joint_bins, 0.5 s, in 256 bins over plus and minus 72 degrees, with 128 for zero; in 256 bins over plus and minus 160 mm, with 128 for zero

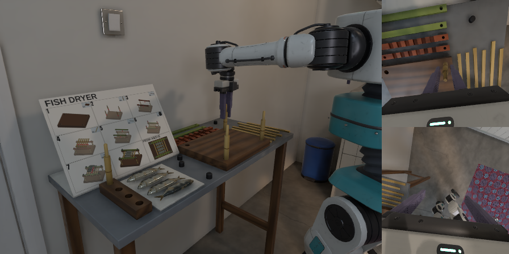R joints 102 66 -78 126 -72 105 -68, 340 -271 263, 0 0 -100, -77 -64 0, 128. L joints 83 39 -86 72 85 -88 64, 564 274 102, 0 0 -100, 52 -85 0, 32. Torso joints 379. Base. Camera -481 731 412, 92 -25 -31, -27 -96 0

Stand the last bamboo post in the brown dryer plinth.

128 128 128 128 128 128 128 255 139 134 135 135 133 113 127 65 128 128 128 128
